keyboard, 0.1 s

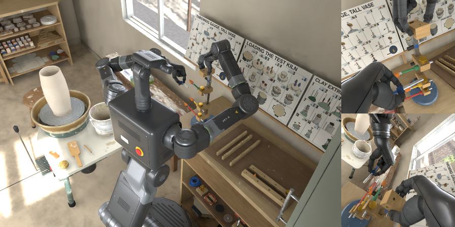R 190 903 1337, 11 99 8, -53 0 85, 31, tips 16 23 124, 24 69 125, 7 69 125, -10 43 56, -22 42 51. L 63 1005 1379, 28 93 -24, -83 11 -55, 5, tips 15 -32 124, 16 -59 126, 6 -45 63, -10 -43 56, -22 -42 51. Base. Camera 1315, 0 67 74, 100 0 0

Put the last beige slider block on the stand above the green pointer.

R> a1 f1 x15 L> x5
